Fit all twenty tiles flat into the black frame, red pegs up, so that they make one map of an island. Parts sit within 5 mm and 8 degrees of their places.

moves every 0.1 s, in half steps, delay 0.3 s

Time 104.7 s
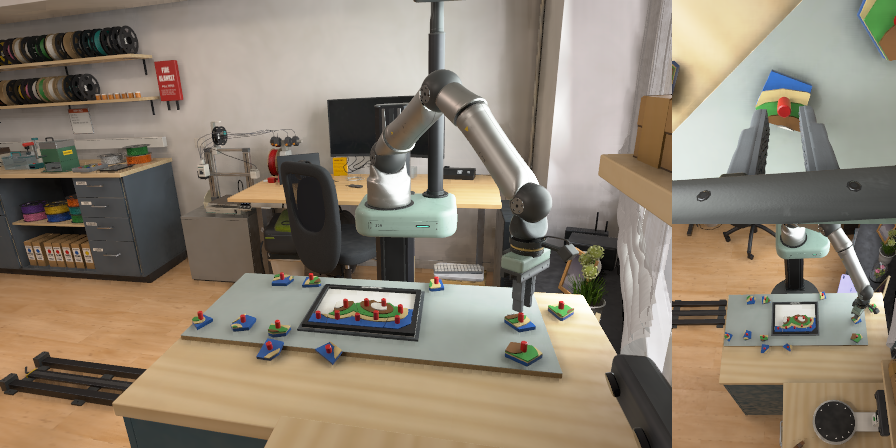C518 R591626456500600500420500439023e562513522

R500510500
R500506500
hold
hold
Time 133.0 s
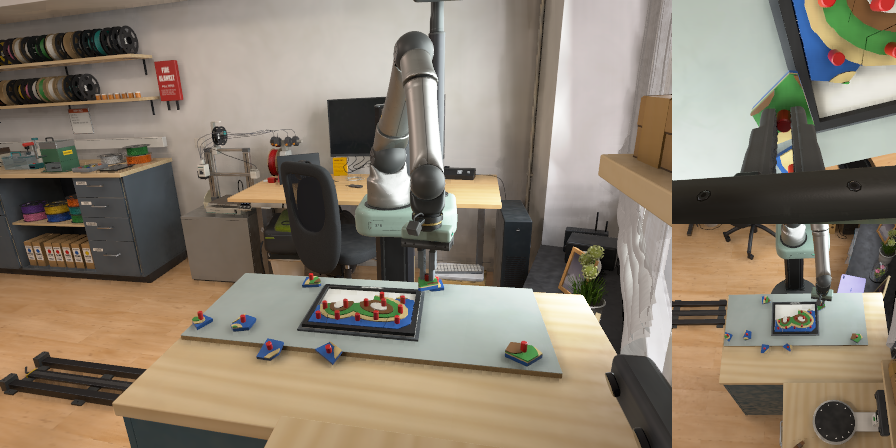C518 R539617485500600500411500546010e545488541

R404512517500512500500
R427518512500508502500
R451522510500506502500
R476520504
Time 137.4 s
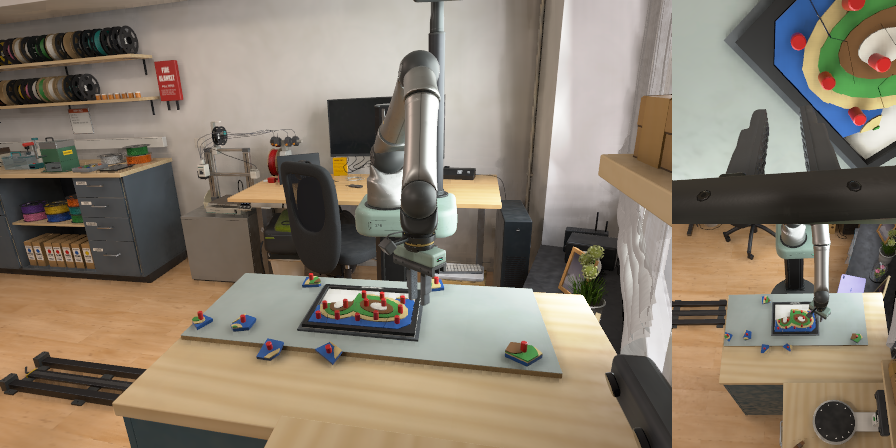C518 R543621460500600501443499582024e555504526

R594502419500528500500
R590502423498526500500
R575500436498522500500
R558500450498516500500
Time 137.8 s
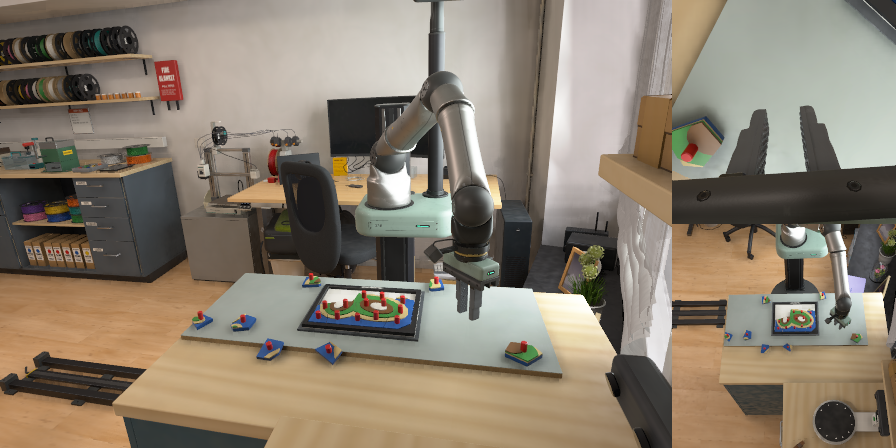C518 R565621442500600501462499593024e566520519

R534500469498510498500
R517500485498506498500
R506500494
hold
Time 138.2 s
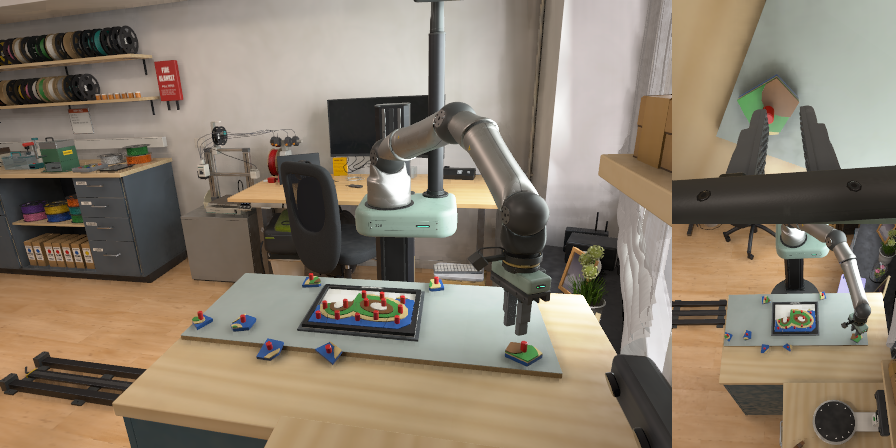C518 R580622430499600500476499597024e570534514

hold
hold
R500508498
R500518498
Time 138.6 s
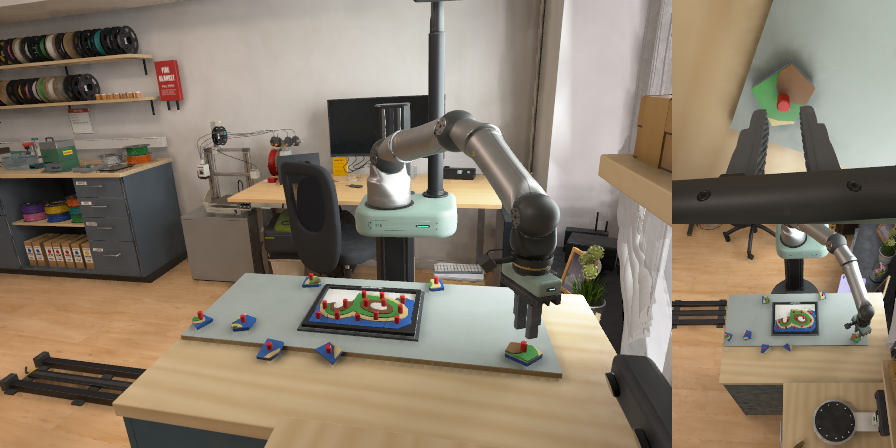C518 R582622429500600500478500598024e570535514

R498526500
R500530500
R500528500
R500520500
R500510500
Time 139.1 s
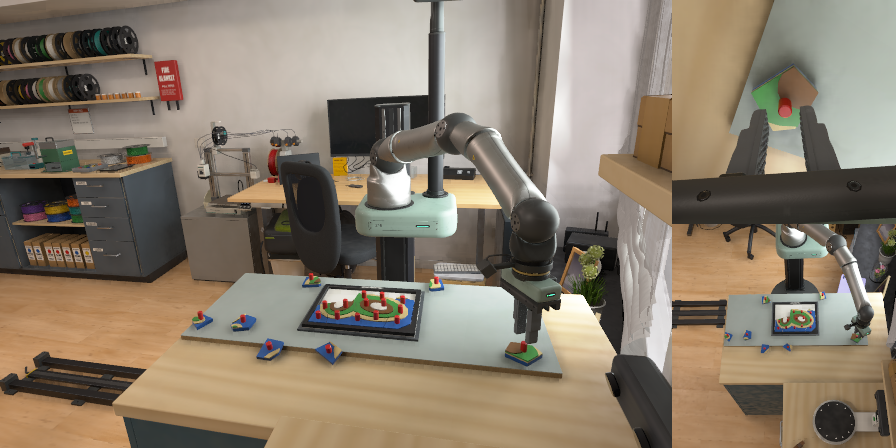C518 R581626429500600500478500598024e570538513

R500506500
hold
R500502502500500500476
R500500500
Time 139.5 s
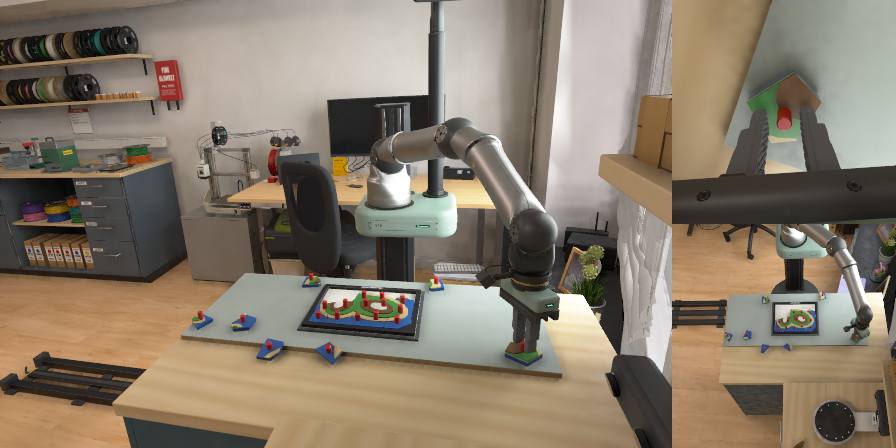C518 R582629428500600500478500598024e570540513

hold
hold
hold
hold
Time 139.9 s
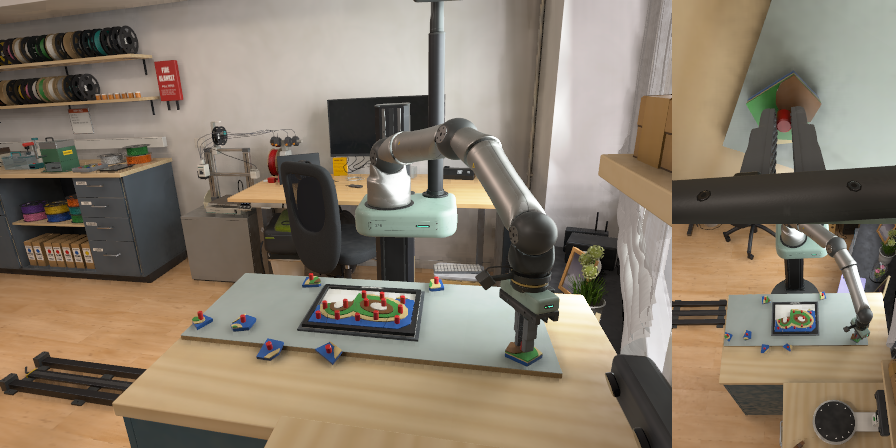C518 R582630429500600500478500598010e570540513

R500486500
R500470502
R496456504500496500500
R487448509500490500500
R470452522502480500500e496444520
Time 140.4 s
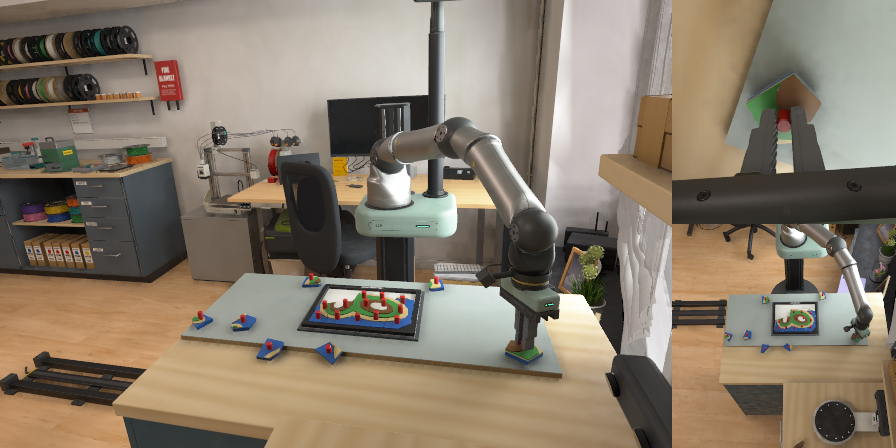C518 R581627429500600500478500598010e570538513

R451464538502466500500
R430482555500450500500
R413494566500438500500
R406498573500432500500
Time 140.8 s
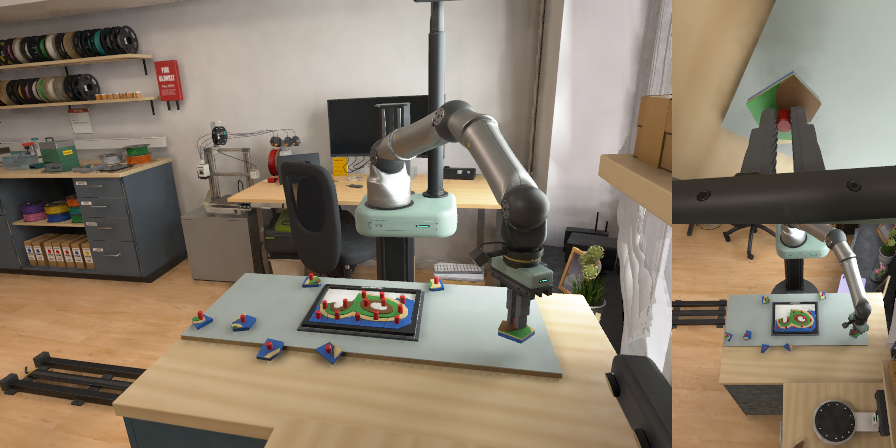C518 R575617433500600500463500593010e568525517

R404498575502430502500
R400498577502430502500
R400500577502428500500
R400500577502428500500
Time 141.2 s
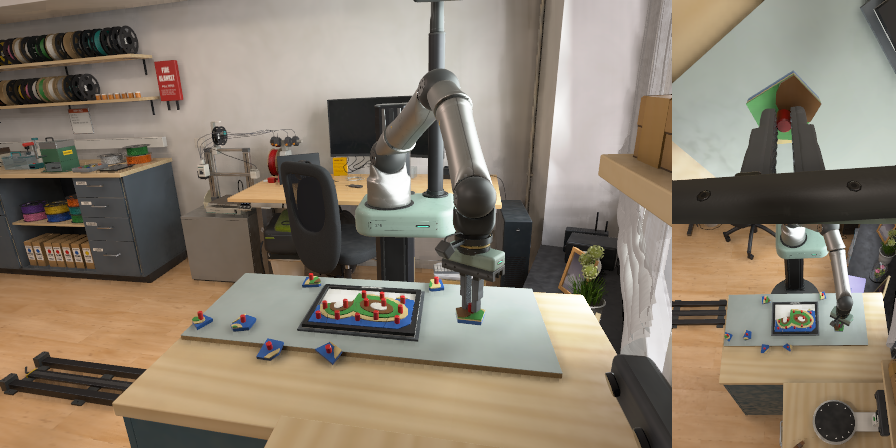C518 R555616449500600500423500564010e557508524

R402500577500428500500
R404500575500430500500
R402500577502430500500
R400500577502428500500
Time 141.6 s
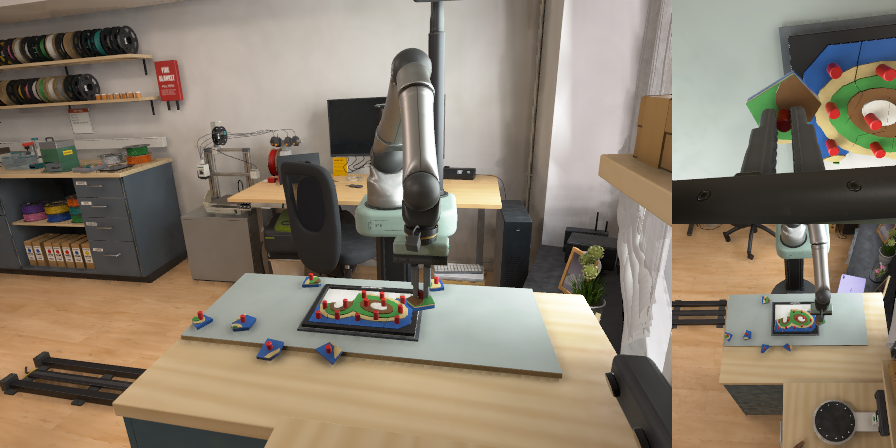C518 R533616465500600500401500514010e541496531

R402500575500430500500
R413504568500436500500
R423510558500444500500
R443516544500458500500
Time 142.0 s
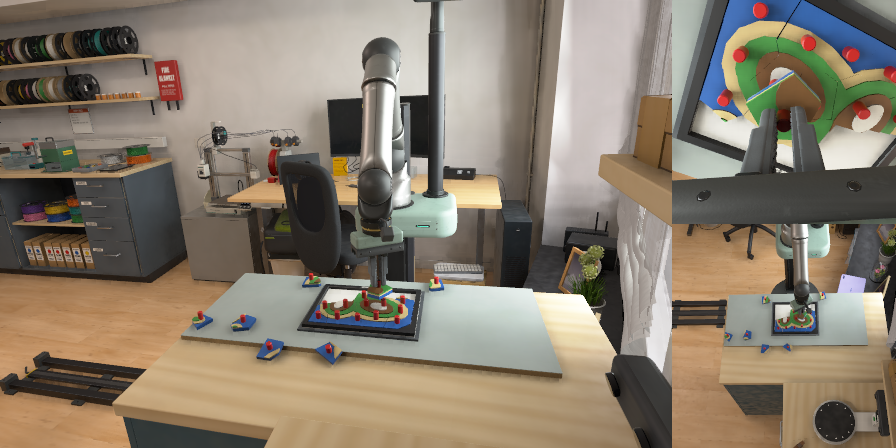C518 R511616482500600500408500461010e524489540

R462520529500472500500
R481518515502486502500
R494514506
R500508500
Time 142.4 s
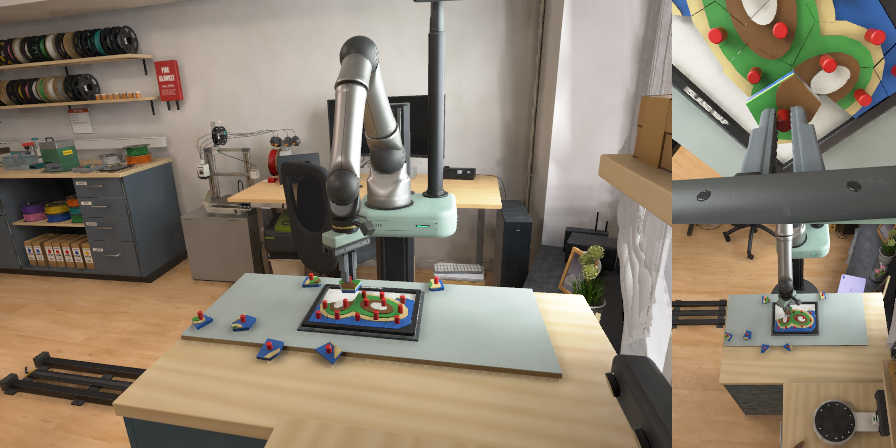C518 R498620492501600500425500433010e513489544

hold
hold
hold
R500502500
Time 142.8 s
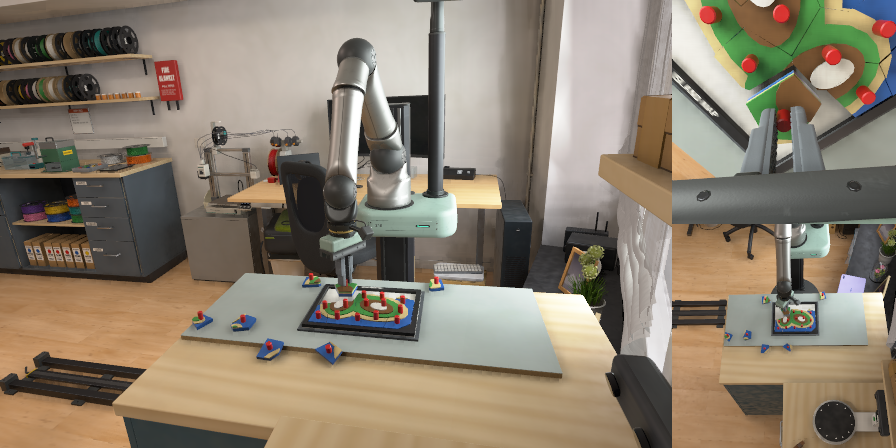C518 R497622492499600501427500432010e513490543

R500506500
R500510502
R500512500
R500514500
R500516500
R500516500
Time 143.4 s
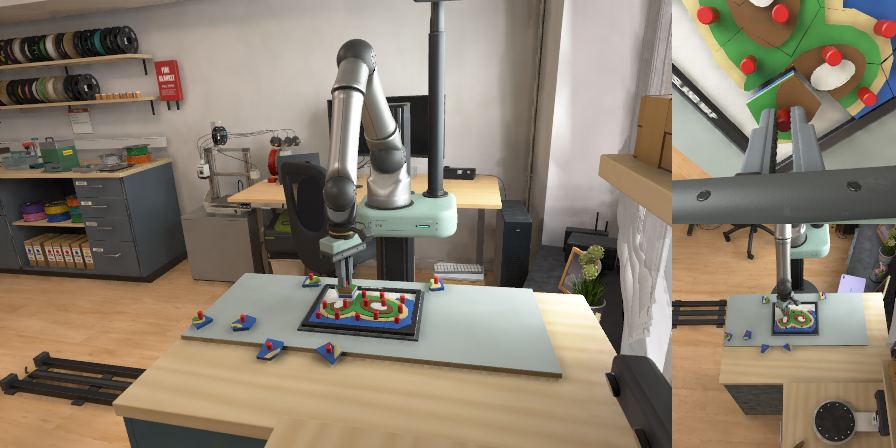C518 R497623493500600501426500432010e512491542

R500514500
R500510498
R502508498
hold
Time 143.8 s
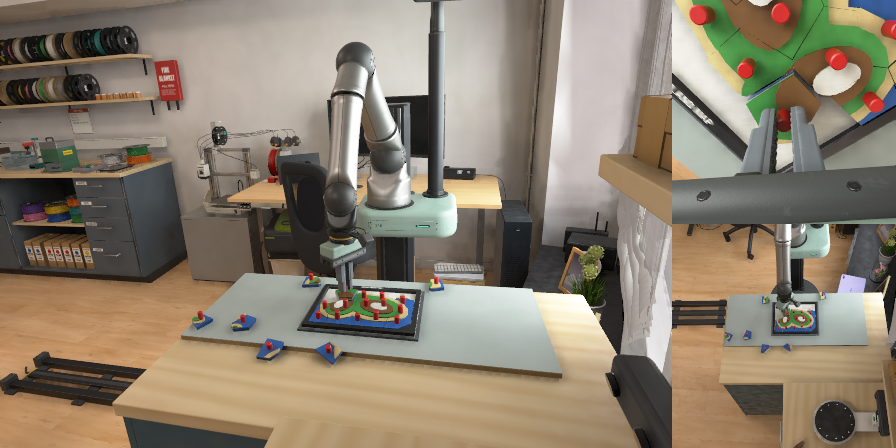C518 R497627493500600501426500432010e512493540

R500502500
hold
hold
hold
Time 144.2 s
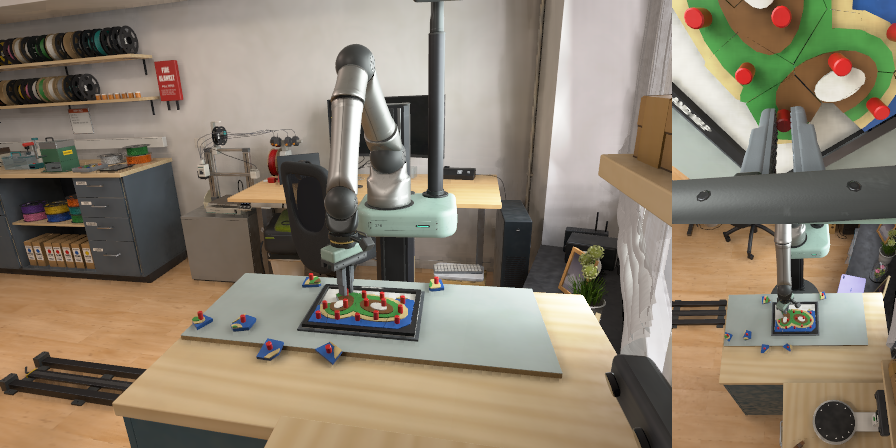C518 R497628492500600501426500432010e512493539

R500500500500500500515
R500500500500500500513
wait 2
R500498500
R500492500
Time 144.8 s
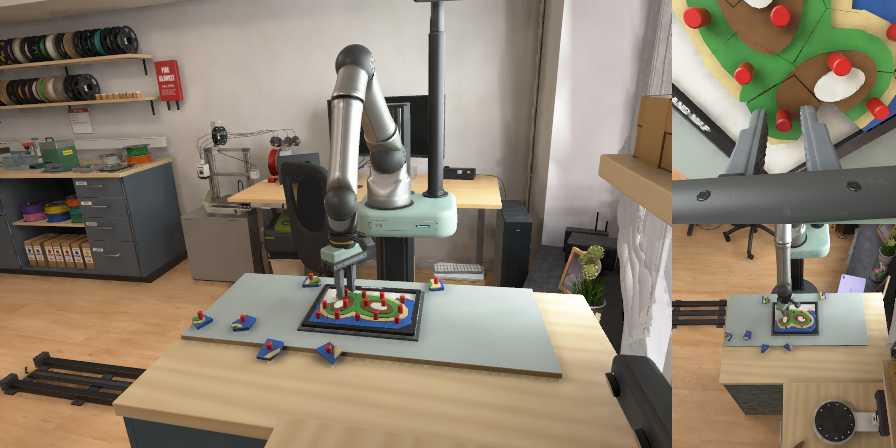C518 R497628492500600501426500432023e512494539

R500482500
R500476500
R495476508500506500500
R484480523500518500500
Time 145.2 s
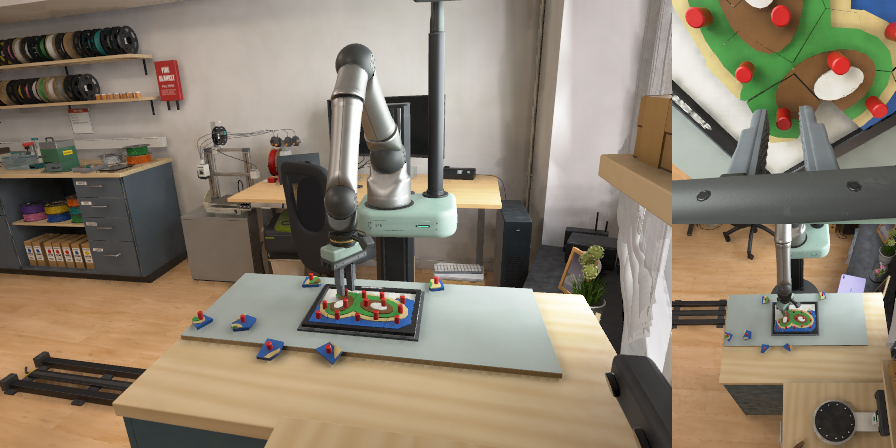C518 R497626492499600501426500432023e512492540

R469486542500534500500
R453496563500548500500
R438500581500562500500
R431500591500570498500
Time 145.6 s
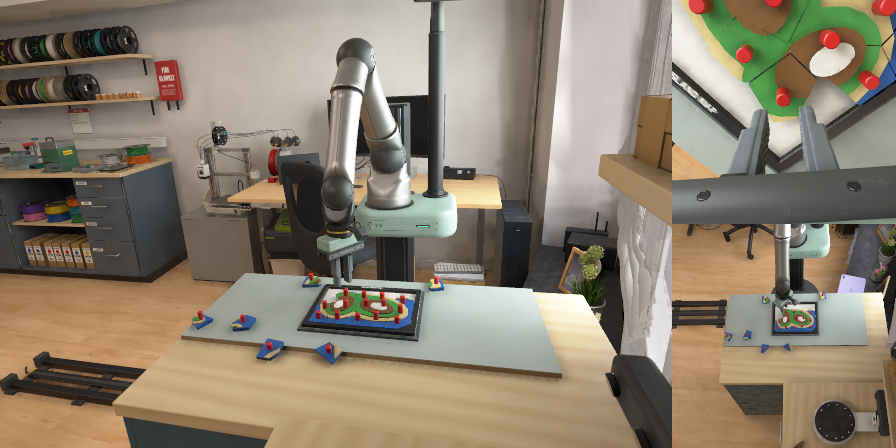C518 R494622497499600500418500443023e512489545

R435500587500566500500
R447500570500556500500
R464500549500540500500
R478500528500522500500
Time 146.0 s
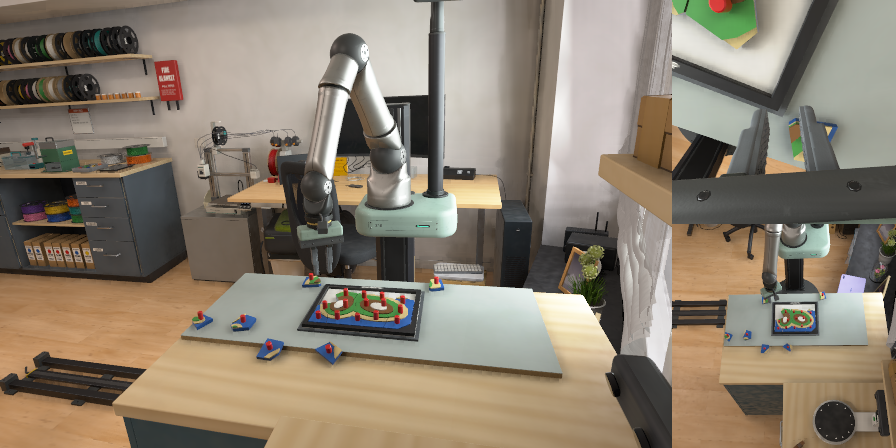C518 R479622515500600500401500489023e507485552

R491500513500508500500
hold
R500500500
hold
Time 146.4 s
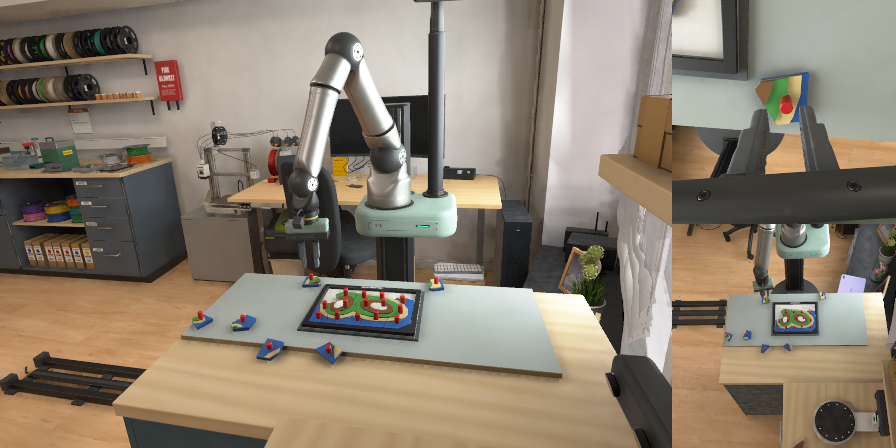C518 R474622523500600500400500509023e505485555

hold
hold
R500510500
R500520500
R500528500
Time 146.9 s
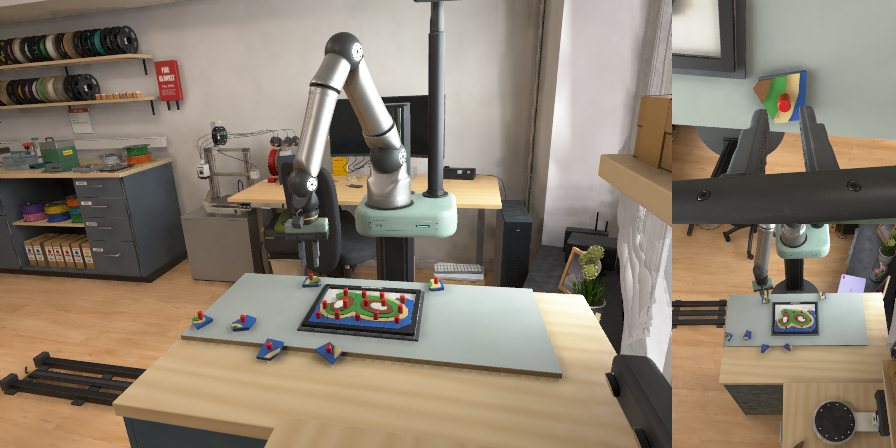C518 R474622523500600500400500509023e505485555

R500530500
R500526500
R500520500
R498512500
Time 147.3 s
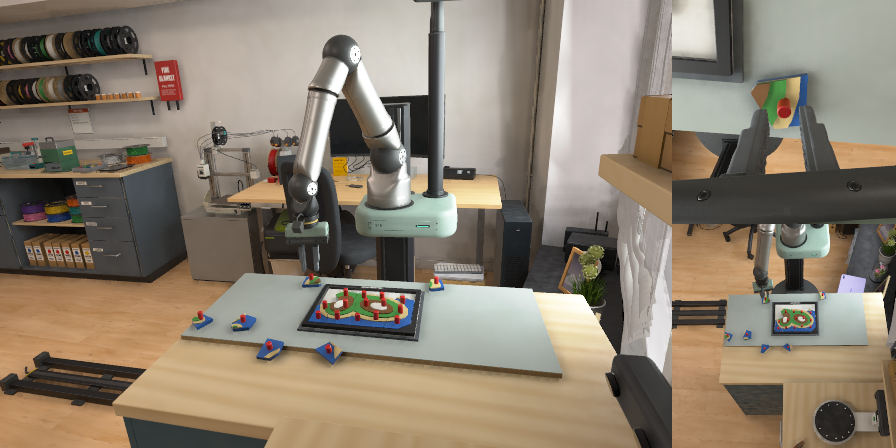C518 R474627523500600500400500509023e502488552

hold
hold
R502500500500502500476
hold
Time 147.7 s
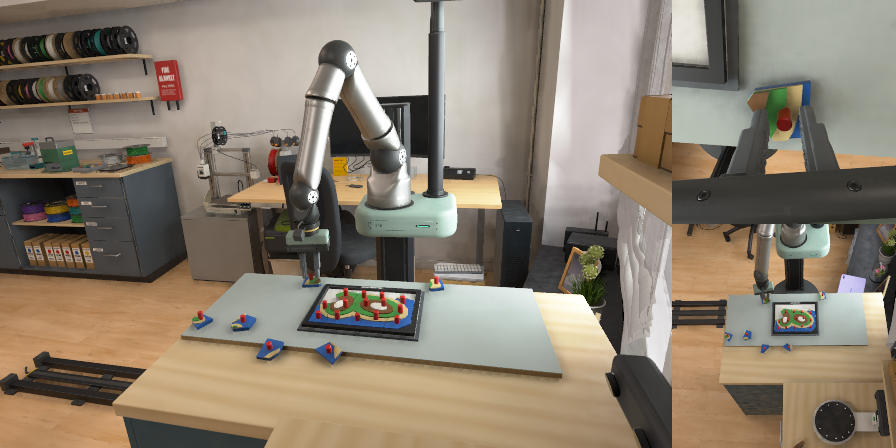C518 R474630523500600500400500509023e501490550

R500502502
hold
hold
hold
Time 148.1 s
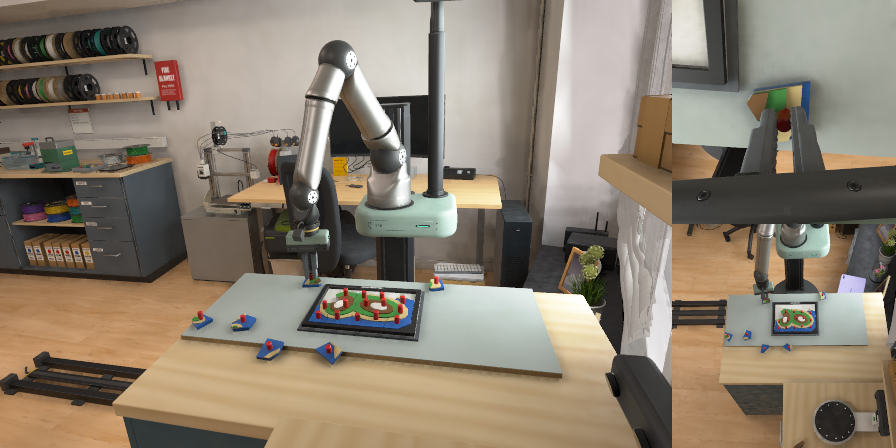C518 R474630523500600500400500509010e501490550

R500488500
R500474500
R502458494
R505450482
R515456457500502500500
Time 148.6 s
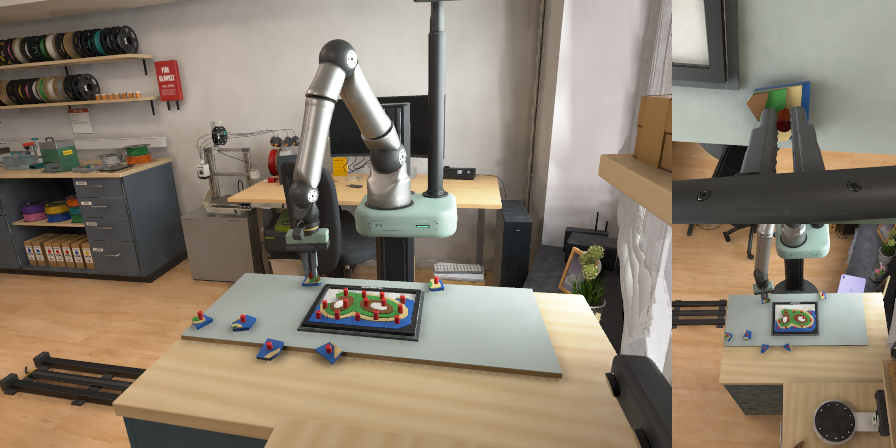C518 R474627523500600500400500509010e502488552

R525468434500506500500
R533488408500508500500e537514457
R538504395500508500500
R538516401500506500500
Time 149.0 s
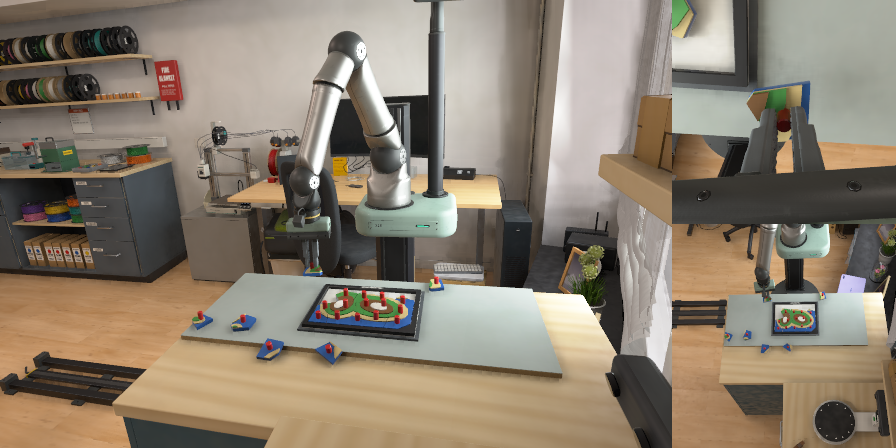C518 R477618514500600500401500512010e509484553

R530518422500504500500
R520516451498504500500
R510512475
R503506490
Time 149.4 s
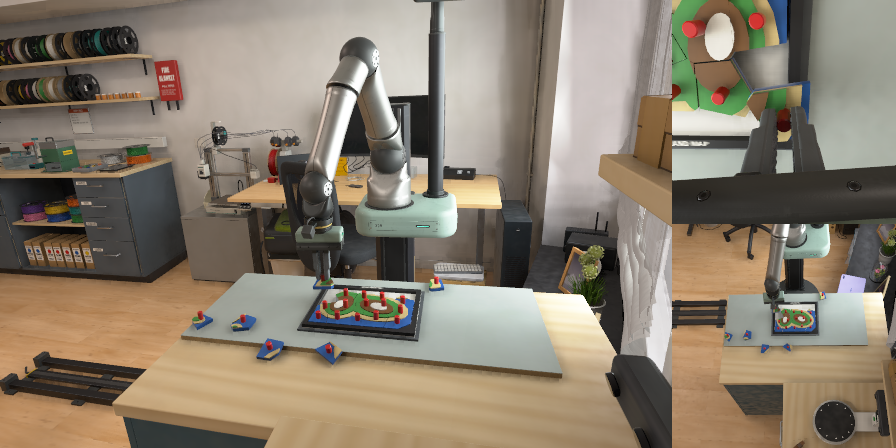C518 R485621494500600501401500516010e515491541

hold
hold
hold
R500502500
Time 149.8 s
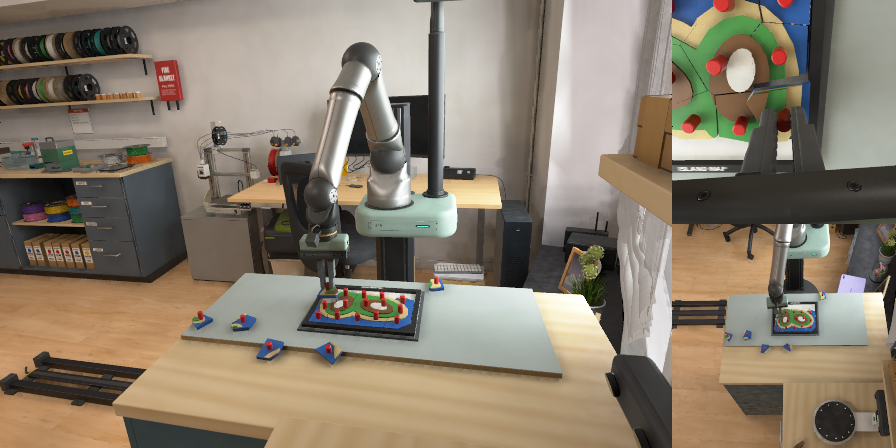C518 R486622490500600500402500517010e516493539

R498506500
R498510500
R500514500
R500516500
R500516500
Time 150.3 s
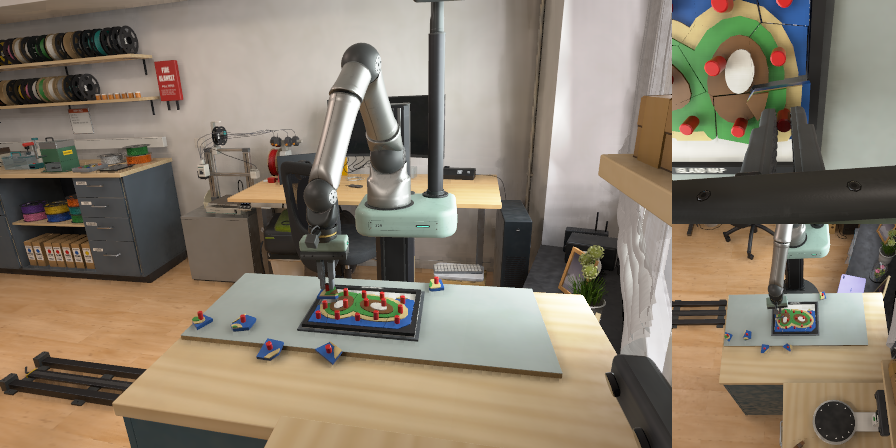C518 R486623490500600500402500517010e515493538

R500514500
R500512500
R500510500
R500508500
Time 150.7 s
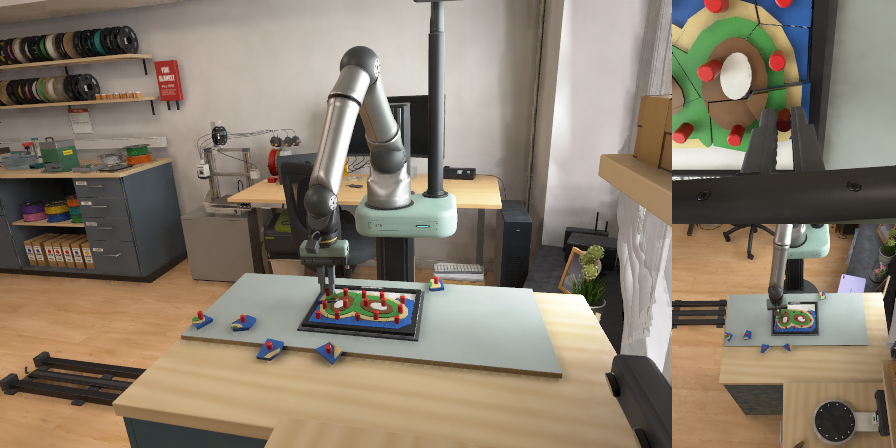C518 R486627490500600500402500517010e514495536

R500506500
R500504500
hold
hold
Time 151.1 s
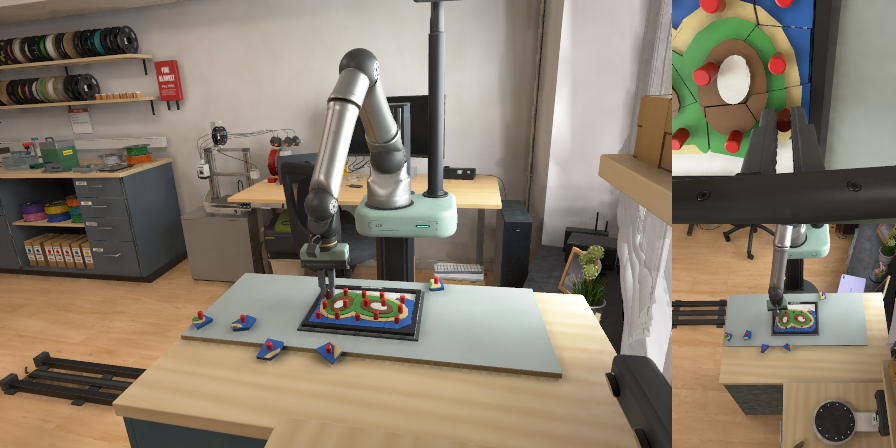C518 R486629490500600500402500517010e514496535

R500502500500500500515
R500502500500500500514
hold
hold
R500496500
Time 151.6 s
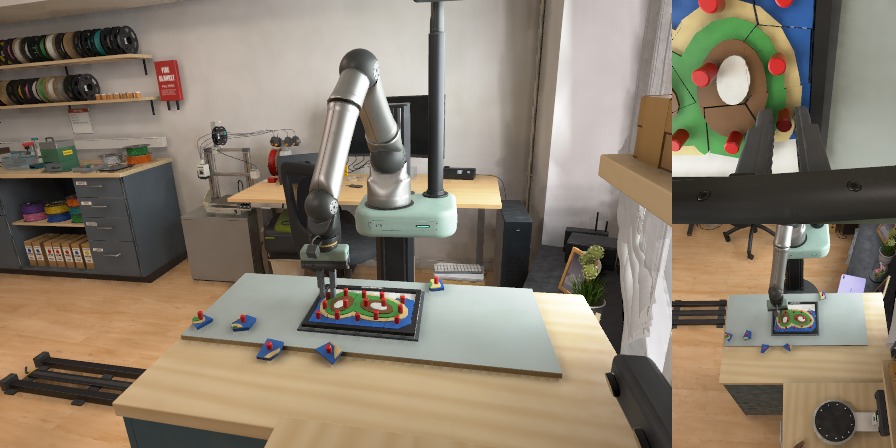C518 R486629490500600500402500517024e514497535

R500490500
R500482502
R500476502
R490474499500502500500
R474478494500504500500
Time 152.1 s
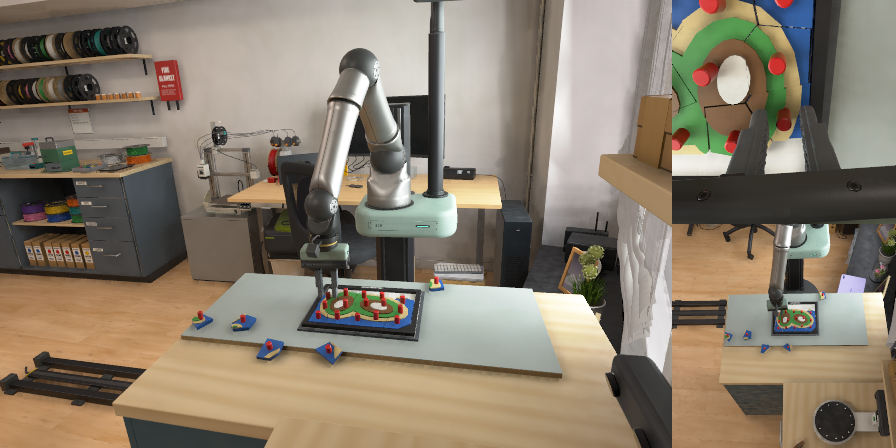C518 R486627490500600500402500517024e514495536

R450486492502508500500
R427496488502512500500
R403500485500516500500
R387500483500518500500
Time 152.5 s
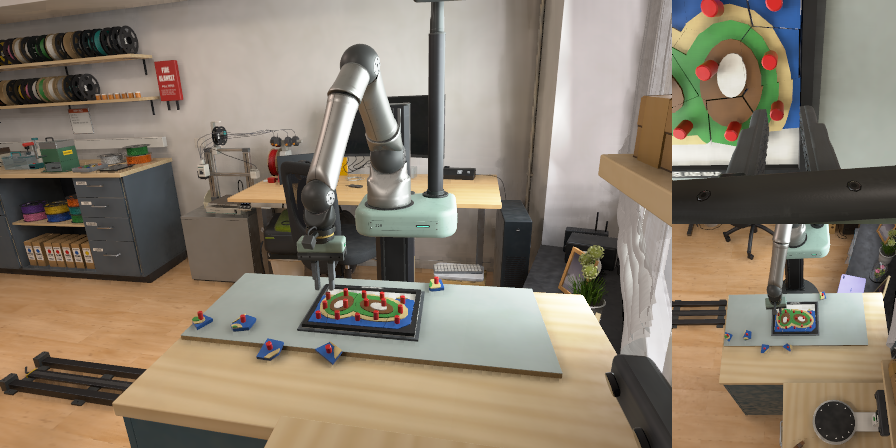C518 R482622490500600500402500520024e513494538

R379500483500520500500
R379502481498520500500
R379500481498520500500
R377500483500520500500
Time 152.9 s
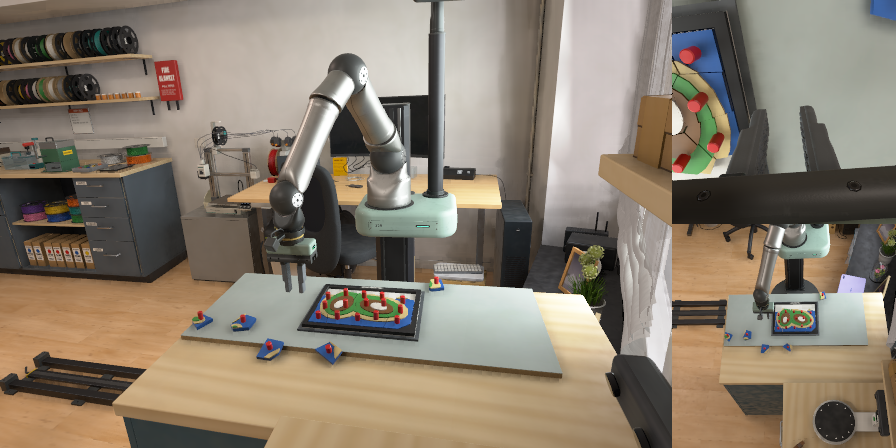C518 R460622486500600501405500532024e502503535

R379502483500520502500
R383502483500518502500
R397500484498516500500
R415500487498514500500
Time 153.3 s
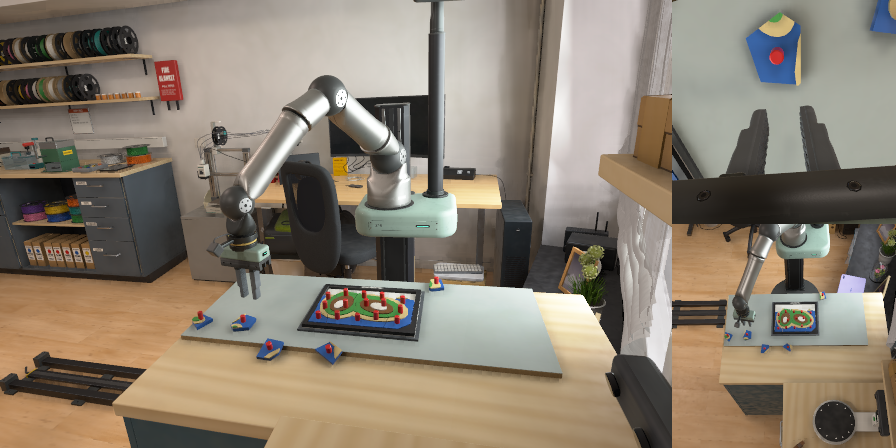C518 R433622482501600501411500546024e488517533

R442500492500510502500
R468500494500506502500
R486500497
R494500500
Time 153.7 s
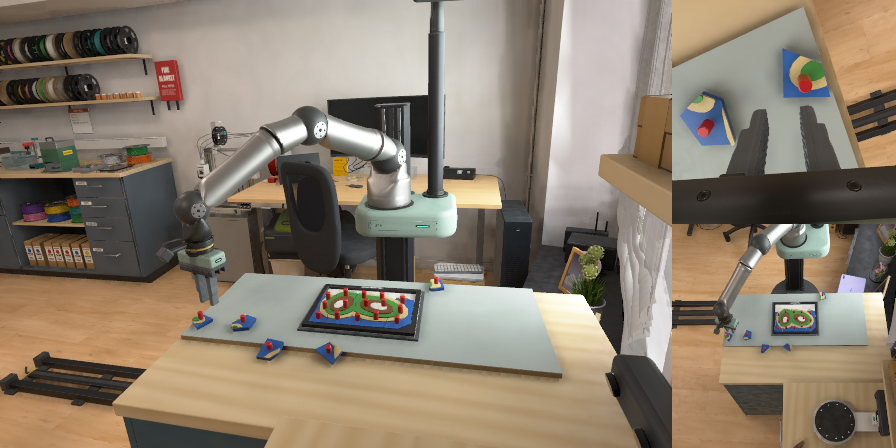C518 R412622479501600500417501556024e477533533

hold
hold
hold
R500508498
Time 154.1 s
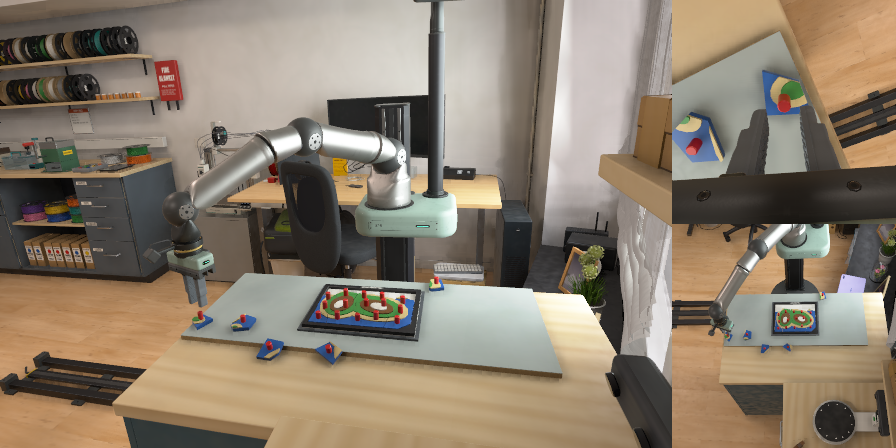C518 R410622478500600500418500557024e476535533

R500520498
R500528500
R498530500
R498528500
R500520500
